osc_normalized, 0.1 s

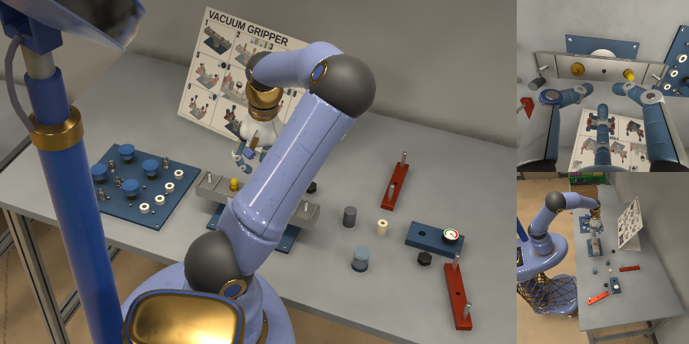R 457 -17 167, 2 3 -100, 64 77 4, 33, tips 0 -25 146, 21 12 146, -21 12 146. Base. Camera -602 -137 1145, 73 9 -68, 13 -99 1

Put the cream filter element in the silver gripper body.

[-0.004, -0.122, 0.000, -0.004, 0.007, 0.000, 0.49, 0.000, 0.000, 0.000, 0.007, 0.000, 0.000, 0.000, 0.000, 0.000, 0.000, 0.000, 0.000]
